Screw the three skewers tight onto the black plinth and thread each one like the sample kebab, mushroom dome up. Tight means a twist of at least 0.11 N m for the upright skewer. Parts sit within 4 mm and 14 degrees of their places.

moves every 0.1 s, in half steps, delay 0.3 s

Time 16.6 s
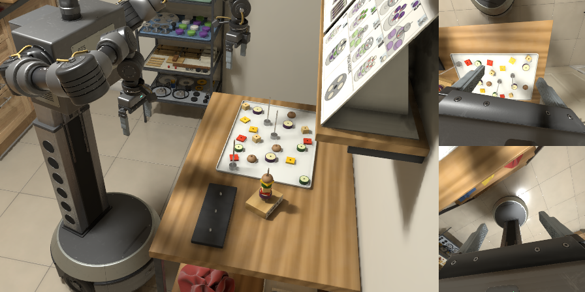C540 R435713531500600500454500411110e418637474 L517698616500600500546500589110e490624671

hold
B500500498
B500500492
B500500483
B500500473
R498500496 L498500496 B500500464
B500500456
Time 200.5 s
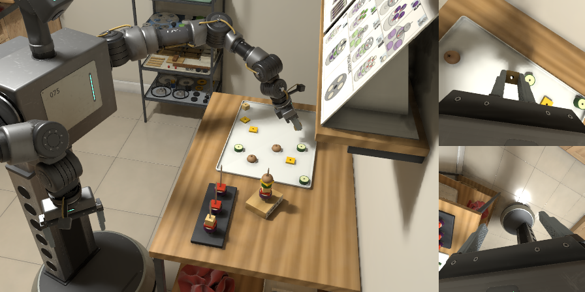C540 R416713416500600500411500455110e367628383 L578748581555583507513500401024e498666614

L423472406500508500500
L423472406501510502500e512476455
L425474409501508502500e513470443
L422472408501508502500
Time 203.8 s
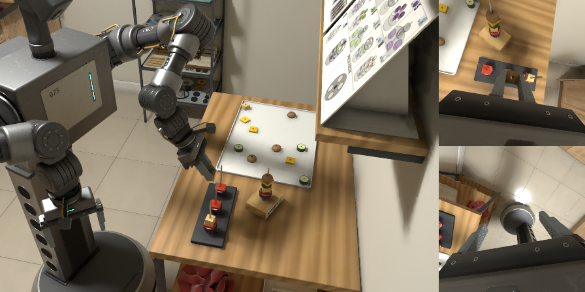C540 R416713416500600500411500455110e367628383 L498724483553584489480500402024e481628533

L506506499
L504508498
L502514499
L500518500
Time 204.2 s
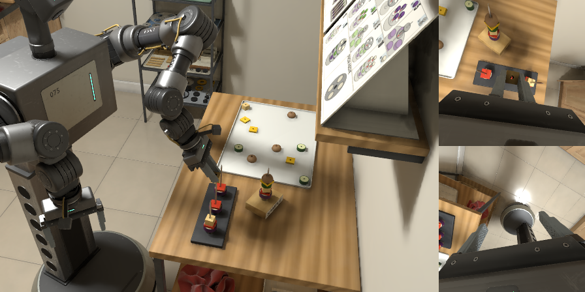C540 R416713416500600500411500455110e367628383 L501725483553584489480500402024e482629534

L498530501
L500542500
L500562500
L501576502
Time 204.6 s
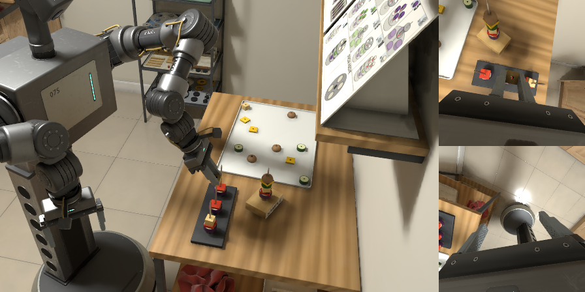C540 R416713416500600500411500455110e367628383 L501728482553584489480500402024e483632534

L498582501e507560477
L500574500e503552479
L500554500
L498534501
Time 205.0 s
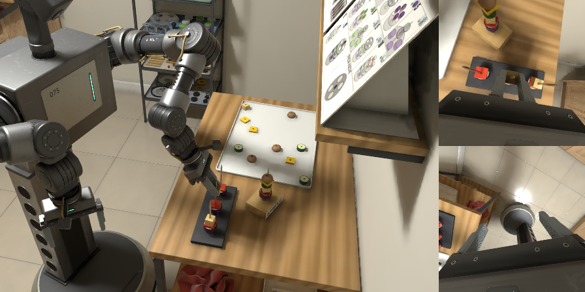C540 R416713416500600500411500455110e367628383 L501740483553584489480500402024e485640530

L498518501
hold
hold
L500500500500500500515
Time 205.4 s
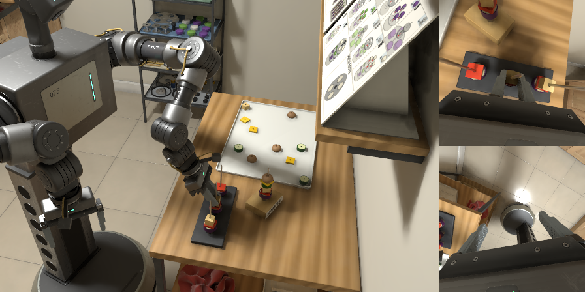C540 R416713416500600500411500455110e367628383 L501750482553584489480500402024e485649527

L500500500500500500513
hold
hold
L498496501
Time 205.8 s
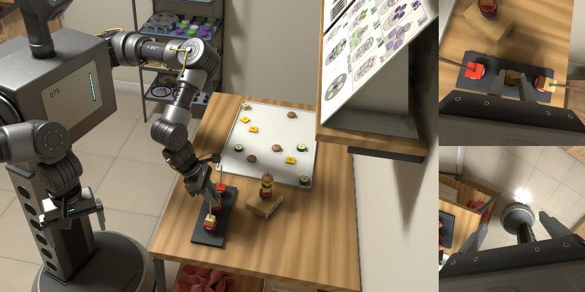C540 R416713416500600500411500455110e367628383 L501751482553584489480500402035e485649527

L486480504
L468462508
L445448519500498500500
L432448534500496500500
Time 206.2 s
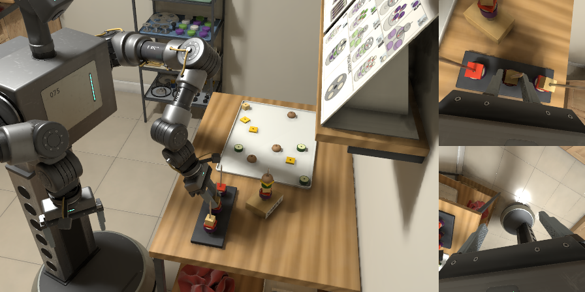C540 R416713416500600500411500455110e367628383 L501750482553584489480500402037e485649527

L450462563500490500500e483454501
L484482589502482499500e491452513
L516498611503476501500e506462532
L531506620501474502500e523480549
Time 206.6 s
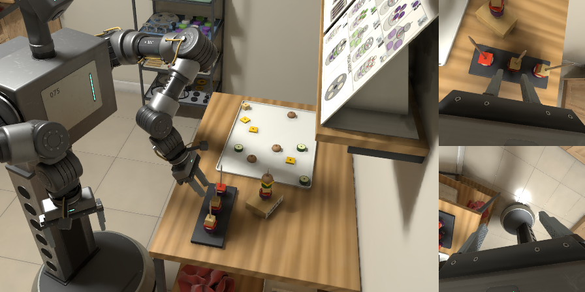C540 R416713416500600500411500455110e367628383 L490741487554584489482499402037e482642526

L538508624501474502500
L537508622500474500500
L537508622502474499500
L535508618502474499500
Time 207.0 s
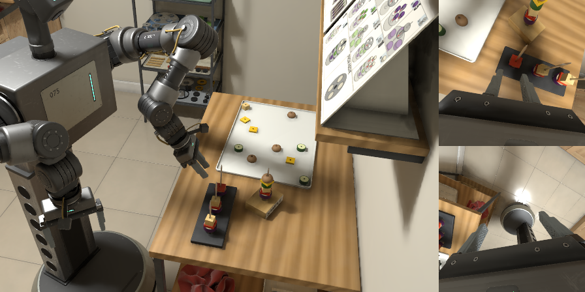C540 R416713416500600500411500455110e367628383 L493740508554584498497500400037e483635532

L536508620500474500500e534502583
L535508618500474500500
L536508620500474500500
L534508621501474502500
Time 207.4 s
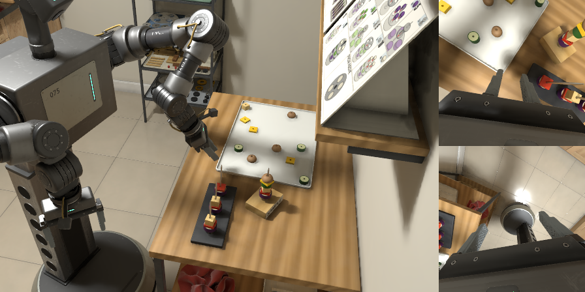C540 R416713416500600500411500455110e367628383 L500742532554584508514500401037e491636546

L533508619500476500500
L534508621502476499500
L533508619502474499500e507522634
L534508616500474500500e497528645
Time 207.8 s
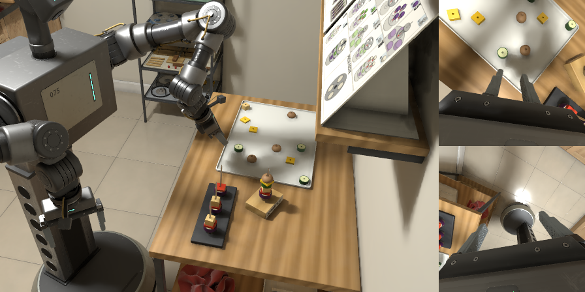C540 R416713416500600500411500455110e367628383 L508743555551584517531500405037e497637566

L535508618500474500500e486534650
L535508618500476500500e473534645
L533506619502474499500e465536638
L533506619502474499500
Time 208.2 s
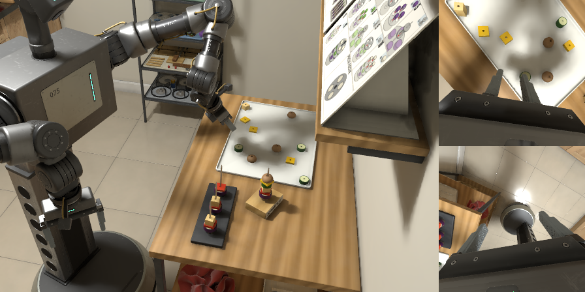C540 R416713416500600500411500455110e367628383 L514745578548584525547500412037e499641593

L532506617502474499500
L534508616500476500500
L534508616499476498500e442552602
L534508616499476498500e443562591
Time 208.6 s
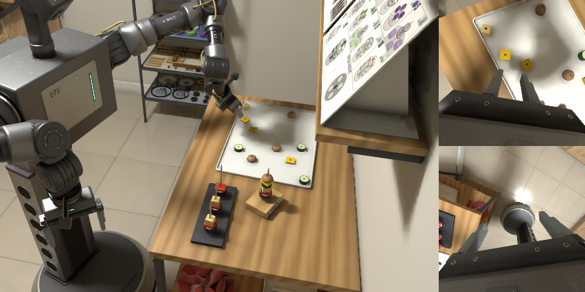C540 R416713416500600500411500455110e367628383 L521747602542584534562500421037e493648621

L531514614502476499500e448558573
L528520599502478499500e461550549
L520528568502486499500e478542528
L512530534501492497500e492526510
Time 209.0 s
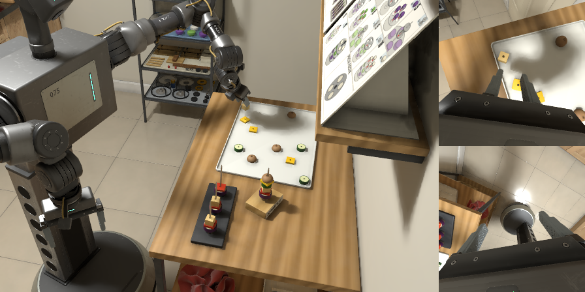C540 R416713416500600500411500455110e367628383 L528749625536584540574500433037e482657641

L504522509e501516502
hold
L499500498500500500500
hold
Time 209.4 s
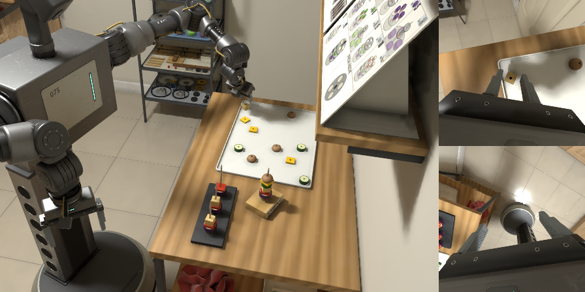C540 R416713416500600500411500455110e367628383 L531754637533584543580500440037e476665648

hold
L502502499500512500500
L501502497500522500500
L499502498500530500500
L499504498500530500500
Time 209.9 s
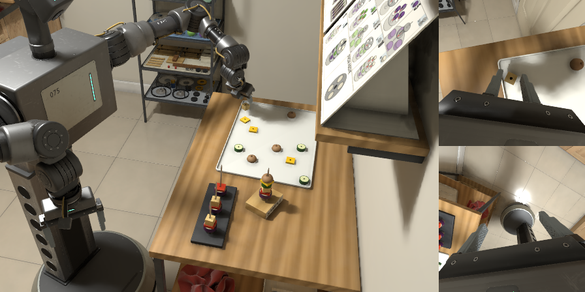C540 R416713416500600500411500455110e367628383 L531755637533584544580500440037e476666648

L499516498500524500500e467524529
L501526497499516498500e479520516
L500530500500508500500
L502524499
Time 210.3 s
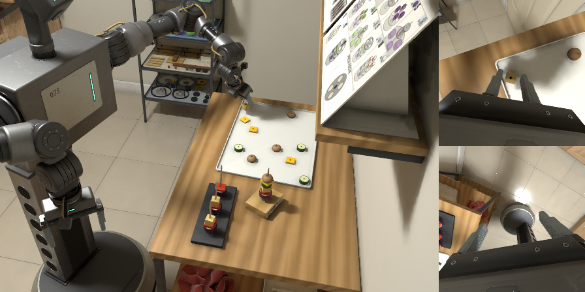C540 R416713416500600500411500455110e367628383 L531755637539584538568501427037e471668653

hold
hold
L500500500
L500500500500500500463
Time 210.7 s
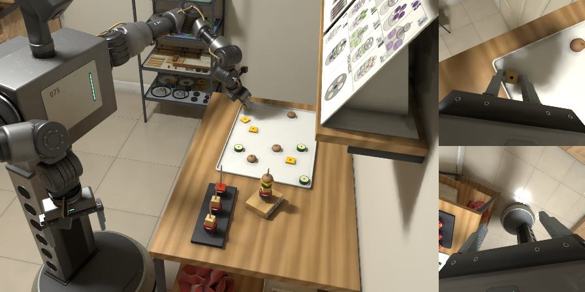C540 R416713416500600500411500455110e367628383 L532760637542584535563501422037e469671654

hold
hold
hold
hold
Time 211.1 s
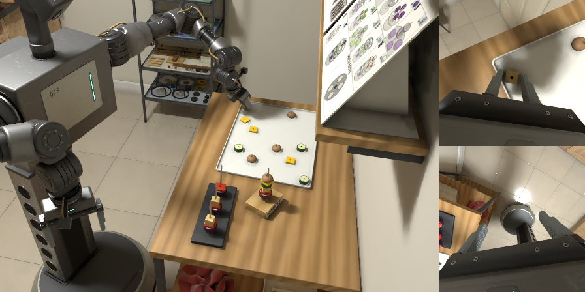C540 R416713416500600500411500455110e367628383 L532761637542584534563500422037e469671654

hold
L499488498
L498464496500502500500
L494446478499504498500
L487440449500510500500
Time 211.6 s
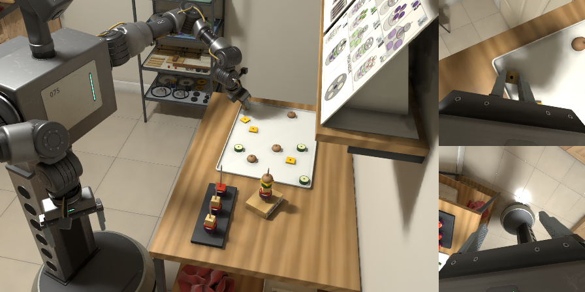C540 R416713416500600500411500455110e367628383 L532761636542584534563501422024e469671654

L481448416500516500500
L477460394501520502500
L476472386501520502500
L475474379500522500500e567460431
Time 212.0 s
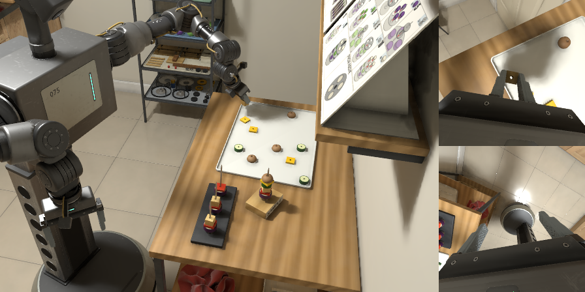C540 R416713416500600500411500455110e367628383 L530751630544584532559500419024e468670655

L474476382500522500500e570442419
L473472385500522500500e569432406
L473472385501522502500e567434392
L472474383501522502500e561426379
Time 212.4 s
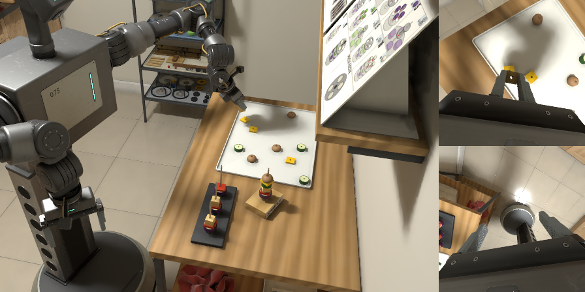C540 R416713416500600500411500455110e367628383 L525745608549584525547500411024e478666646

L472474383501522502500e552418365
L472474383500522500500e541426364
L472472383498520501500e526434367
L472474383498522501500e514436368
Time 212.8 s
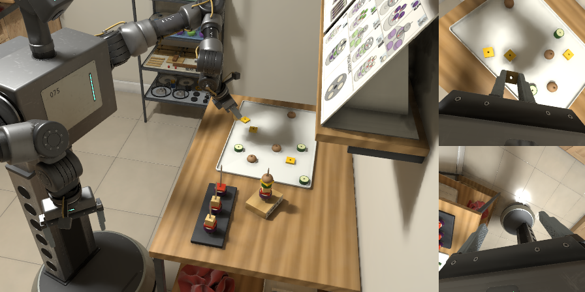C540 R416713416500600500411500455110e367628383 L520740585552584518533500406024e491652625

L473472385501522502500
L471474386501522502500
L472472383500522500500
L472474383498522501500
